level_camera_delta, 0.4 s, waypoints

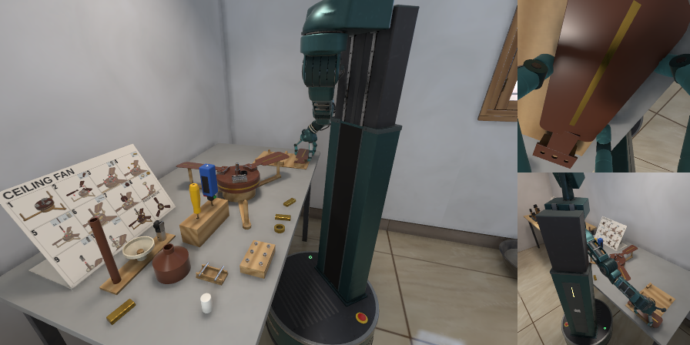R 269 499 1341, -9 99 4, 91 10 -39, 103, tips 0 -59 152, 52 30 152, -52 30 152. Base. Camera 1249, -1 41 91, 100 3 0

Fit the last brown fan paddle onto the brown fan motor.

R500482499500500501485t500504499i499499500m501500500 B500500499
